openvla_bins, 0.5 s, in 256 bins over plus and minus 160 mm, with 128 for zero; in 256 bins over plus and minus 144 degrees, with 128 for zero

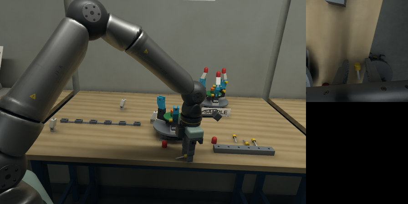R 118 180 777, -3 93 37, 22 37 -90, 34. Base. Camera 465, 3 -93 -37

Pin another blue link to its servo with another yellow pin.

129 121 127 128 129 128 0 128 128 128
